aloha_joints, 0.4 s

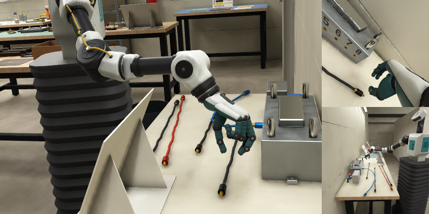R joints 21 55 61 45 -57 -10, 440 -702 112, -8 -17 -98, 96 -27 -3, 27, tips 15 26 124, 24 68 125, 6 68 125, -10 40 66, -21 39 59. Torso joints 447. Base. Camera 294 -1647 521, -2 96 -29, 100 -1 -9
[0.366, 0.959, 1.064, 0.790, -0.989, -0.181, 0.28, 0.015, 0.026, 0.124, 0.024, 0.068, 0.125, 0.006, 0.068, 0.125, -0.010, 0.040, 0.066, -0.021, 0.039, 0.059, 0.447, 0.000, 0.000, 0.000]

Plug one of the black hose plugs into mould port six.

[0.346, 0.970, 1.080, 0.803, -0.984, -0.168, 0.29, 0.015, 0.026, 0.124, 0.024, 0.068, 0.125, 0.006, 0.068, 0.125, -0.010, 0.040, 0.066, -0.021, 0.039, 0.059, 0.447, -0.023, 0.000, 0.002]
